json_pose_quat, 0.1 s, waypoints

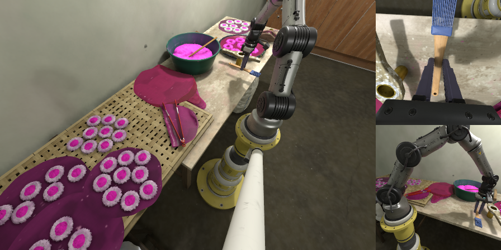R 237 -427 73, 0 0 -100, 5 100 0, 17. Camera 41 442 635, 33 -46 -82, -82 -58 0
{"arm": {"position": [0.237, -0.427, 0.073], "rotation": [0.001, -0.023, -1.000, 0.002], "gripper": 0.017}}

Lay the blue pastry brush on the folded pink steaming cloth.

{"arm": {"position": [0.238, -0.426, 0.076], "rotation": [-0.004, -0.023, -1.000, 0.000], "gripper": 0.000}}
